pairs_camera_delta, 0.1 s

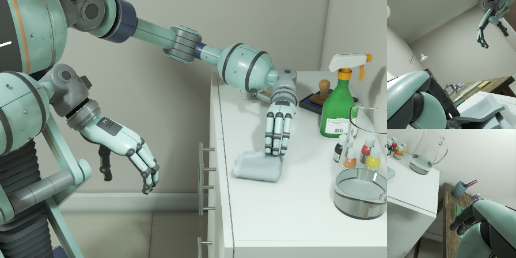R -121 92 1054, 9 87 49, 94 10 -33, 76, tips 15 2 124, 21 92 126, 4 92 125, -12 93 121. L 182 50 1306, -14 97 -18, 14 20 97, 3, tips 15 -37 125, 21 -55 126, 4 -55 126, -12 -57 121. Camera 765, 0 -85 -52

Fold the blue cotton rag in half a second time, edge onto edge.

R: thumb thumb_x=+0 thumb_y=+0 thumb_z=+0 index index_x=+0 index_y=+0 index_z=+0 middle middle_x=+0 middle_y=+0 middle_z=+0 ring ring_x=+0 ring_y=+0 ring_z=+0 | L: position x=+0 y=-1 z=+0 grip=-3 thumb thumb_x=+0 thumb_y=-6 thumb_z=+0 index index_x=+0 index_y=+7 index_z=-1 middle middle_x=+0 middle_y=+6 middle_z=+0 ring ring_x=+0 ring_y=+5 ring_z=+0
